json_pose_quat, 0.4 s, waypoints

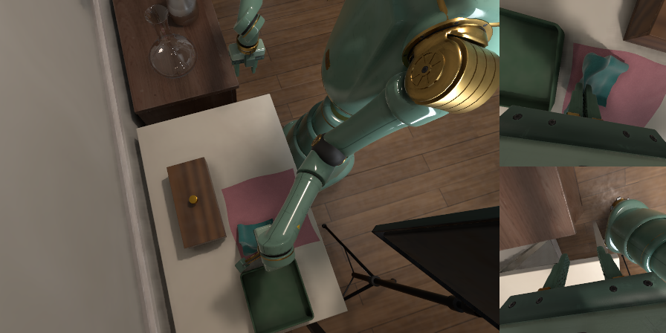R 387 -86 901, 6 3 -100, -95 -32 -7, 50. L 307 523 895, 9 2 -100, 33 -94 1, 4. Base. Camera 351 517 1738, 1 -28 -96, -100 -4 0
{"right": {"position": [0.387, -0.086, 0.901], "rotation": [0.029, -0.811, 0.584, -0.017], "gripper": 0.050}, "left": {"position": [0.307, 0.523, 0.895], "rotation": [0.003, -0.985, -0.167, -0.048], "gripper": 0.004}, "base": [0.000, 0.000, 0.000]}

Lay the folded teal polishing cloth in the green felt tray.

{"right": {"position": [0.387, -0.087, 0.901]}, "left": {"position": [0.270, 0.637, 0.870], "rotation": [0.003, -0.988, -0.156, 0.000], "gripper": 0.002}}
